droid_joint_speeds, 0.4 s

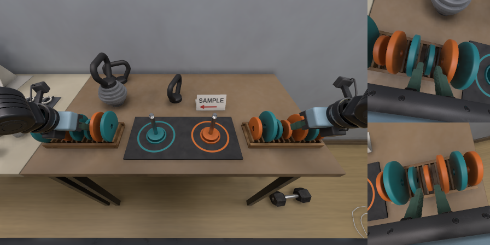R joints 106 78 -77 124 67 -73 48, 499 -372 891, 45 0 -89, 1 -100 1, 24. L joints 108 74 -83 126 60 -70 56, 508 342 875, 50 -1 -87, -1 -100 0, 23. Torso joints 359. Base. Head 0 50. Camera 208 0 1256, 64 0 -77, 0 -100 0

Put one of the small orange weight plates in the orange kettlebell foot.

[0.00, 0.00, 0.00, 0.00, 0.00, 0.00, 0.00, 0.78, -0.09, -0.08, -0.04, -0.13, -0.09, 0.10, -0.01, 1.00, 0.000, 0.000, 0.000, 0.000, 0.00, 0.00]
